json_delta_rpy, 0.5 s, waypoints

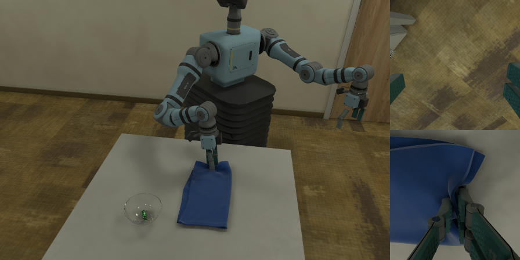R 369 -381 23, 15 4 -99, -68 72 -7, 7. L 553 212 92, 0 0 -100, 0 100 0, 120. Camera 1122 -1004 834, -68 48 -55, 58 81 0

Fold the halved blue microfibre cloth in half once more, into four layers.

{"right": {"position": {"x": 16.6, "y": -16.8, "z": 37.7}, "rotation": {"roll": -1.1, "pitch": -3.9, "yaw": 0.0}, "grip": 0.04}, "left": {"position": {"x": 0.6, "y": -0.7, "z": -0.2}}}
